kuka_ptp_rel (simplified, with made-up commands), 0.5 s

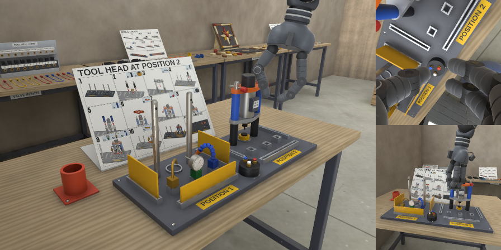R joints 118 53 -121 117 -64 12 -63, 698 -284 1017, 7 19 -98, -80 -58 -17, 21, tips 0 -22 176, 15 21 178, -15 21 178. Torso joints 712. Base. Camera 180 291 1213, 80 -48 -36, -51 -86 0

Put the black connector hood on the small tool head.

PTP_REL {A1 -8.89, A2 -12.84, A3 -0.30, A4 -0.74, A5 -1.08, A6 -7.82, A7 31.01}
GRIP(20.8)
SET_base({forward 0.0, left 0.0, turn_left -0.04})
